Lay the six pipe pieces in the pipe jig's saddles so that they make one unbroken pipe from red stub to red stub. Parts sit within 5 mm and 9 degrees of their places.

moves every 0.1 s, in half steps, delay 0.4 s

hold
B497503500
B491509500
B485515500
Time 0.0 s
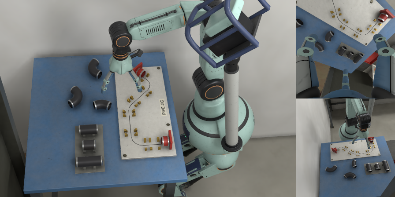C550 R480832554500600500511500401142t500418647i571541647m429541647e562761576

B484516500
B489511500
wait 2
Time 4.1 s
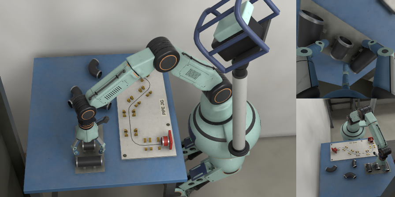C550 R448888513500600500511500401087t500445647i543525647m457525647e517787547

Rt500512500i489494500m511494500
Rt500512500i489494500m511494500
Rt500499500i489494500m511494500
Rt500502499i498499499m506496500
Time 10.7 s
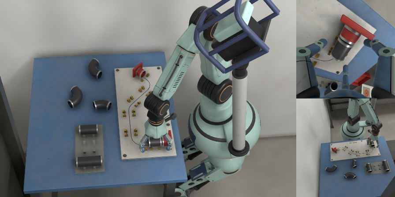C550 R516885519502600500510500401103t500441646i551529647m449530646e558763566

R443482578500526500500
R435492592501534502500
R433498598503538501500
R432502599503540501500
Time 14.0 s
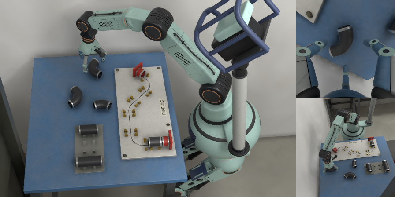C550 R440882627500600500404500473093t500446646i547527647m453528646e514790592

R500518500t500511500i489494500m510494500
Rt500511500i489494500m510494500
Rt500511500i489494500m510494500
R502500499t500511500i489494500m510494500
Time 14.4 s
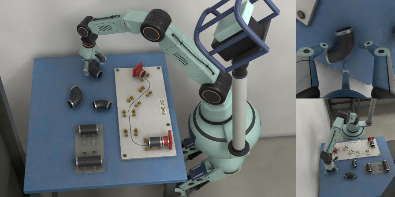C550 R440889627500600500404500473068t500455646i535520647m465520647e512792593

Rt500501500i498498499m501499500
Rt500504498i494494496m506495497
R500502500t500509496i488490493m512490493
Rt500514495i485488492m515489492
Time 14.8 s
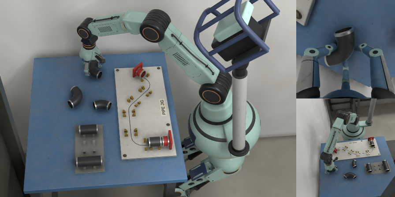C550 R440890627500600500404500473046t500467647i525516648m475516647e512792593

Ri488490494m512490494
Rt500515495i491490495m508490496
Rt500514496i493489496m506490497
Rm505489497
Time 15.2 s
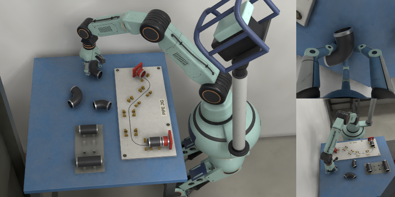C550 R440891627500600500404500473041t500466646i521515645m479515645e512792593

hold
R500498500i494488496m505488496
R500492500
R500482500
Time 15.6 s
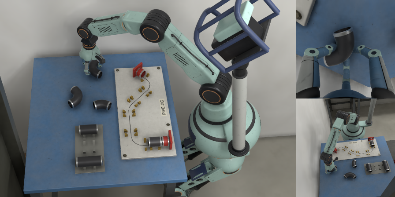C550 R440890627500600500404500473040t500466646i520515645m480515645e512792593

R502462499t500515495i495488496m504489496
R503446494
R510440481500498500500i496489497m504489497
R518444467500494500500
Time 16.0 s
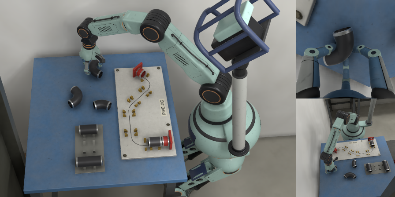C550 R440889627500600500404500473040t500465647i520513645m480513645e512792593

R526456448499490498500i497489497m503490498
R531470434499488498500
R540482420500486500500
R546492407500484500500i498489497m502489497
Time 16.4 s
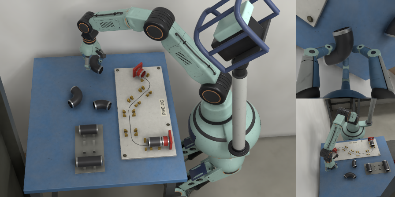C550 R443878623499600500404499471040t500464647i520512645m480512645e517786589

R552496397499482498500
R553496394499480498500
R554498393499480498500
R556498392499480498500
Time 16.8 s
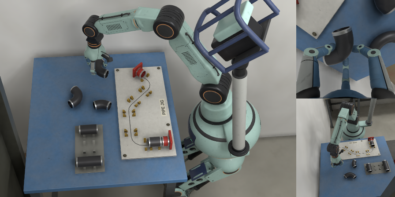C550 R451874606499600500408499461040t500463647i521512645m480512645e527777581

R554496393499480498500
R554496393499480498500
R554498393499480498500
R554498393499480498500
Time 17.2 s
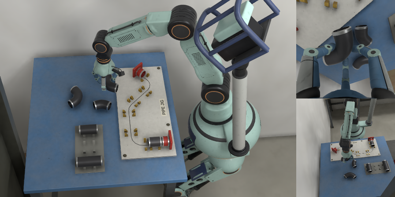C550 R463874583499600500415500448040t500463647i521512645m480512645e538769572

R553498392499482498500
R552498393499482498500
R552498397497482499500
R549498403497482499500
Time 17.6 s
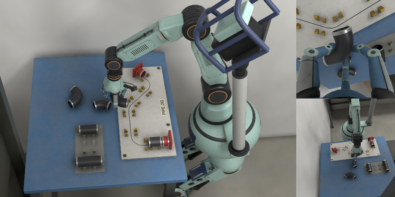C550 R475874559499600501424500435040t500463647i521512645m480512645e548765567

R542498416499486498500t500518494i498490497m501490497
R536502429499490498500
R527504443
R521504456499498498500
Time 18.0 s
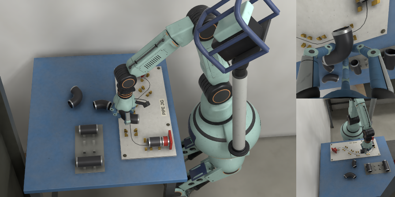C550 R486874537499600501433500425040t500463647i521512645m480512645e554764566

R513504470499498498500
R507506484
R503504494
hold
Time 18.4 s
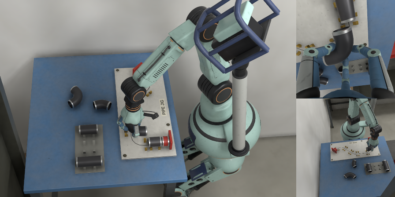C550 R493875524499600501437500422040t500463647i521512645m479512645e553764564

hold
hold
R497504499502500496500
R496512498504502495500
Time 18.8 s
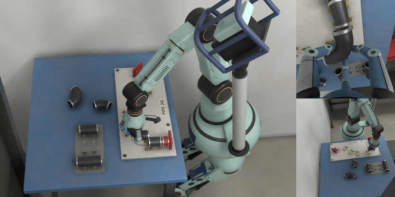C550 R494876522500600500437500422040t500463647i521512645m479512645e553764563

R496520498504502495500
R499526498
R500530500
R501530502
R501526502
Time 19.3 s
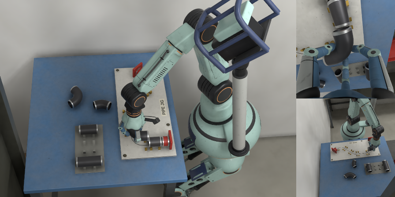C550 R493878522502600502437503423040t500463647i521512645m479512645e549766561

R500522500
R500516500
R500512500
R500506500
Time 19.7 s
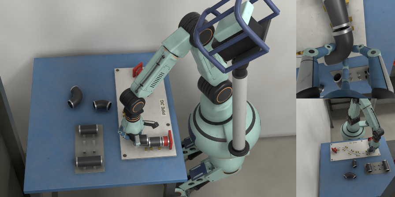C550 R493884522503600503437504423040t500463647i521512645m479512645e546767559

R500502500
hold
hold
Rt500509498i498495499m501496499
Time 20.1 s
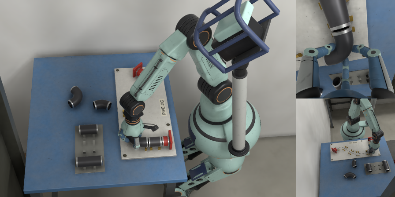C550 R493888522503600503437504423040t500463647i521512645m480512645e544768558

R500498500t500500501i500500501m501500500
Rt500498500i502501500m498501500
Rt500496500i504502500m496502500
Rt500490499i515508500m485507501
Rt500483499i523512500m477512501
Rt500490499i518510500m482510501
Rt500498500i510506501
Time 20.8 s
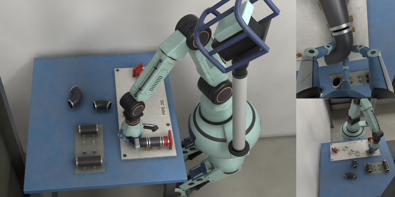C550 R493888522503600503437504423044t500461647i522513646m479513645e544768558

R500498500t500499500i507504500m493504500
R500490500t500488500i513508500m486508500
R500482500i512507500
R500470500m491506500
